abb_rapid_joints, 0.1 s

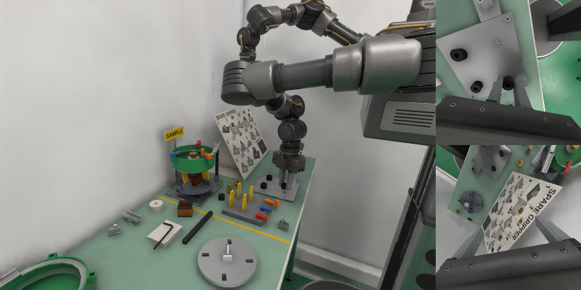R joints 126 1 -123 77 -68 42 -157, 576 -75 362, 0 0 -100, 64 77 0, 110. L joints 84 6 -116 124 -71 -20 88, 330 85 43, 1 0 -100, -88 47 -1, 23. Torso joints 828. Base. Camera 183 844 442, 47 -82 -32, -86 -50 1
T_ROB_R: MoveAbsJ [126.1,1.2,-122.8,76.9,-67.7,42.1,-156.6], vmax, fine, tool0;
T_ROB_R: g_MoveTo 110.0;
T_ROB_L: MoveAbsJ [83.6,6.0,-116.3,123.7,-70.5,-20.3,87.9], vmax, fine, tool0;
T_ROB_L: g_MoveTo 22.9;
Set_torso [827.8];
Set_base [0.0,0.0,0.0];

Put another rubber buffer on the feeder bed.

T_ROB_L: MoveAbsJ [82.4,5.8,-116.9,122.2,-70.3,-20.8,86.8], vmax, fine, tool0;
T_ROB_L: g_MoveTo 0.0;
Set_base [-0.1,0.0,0.0];
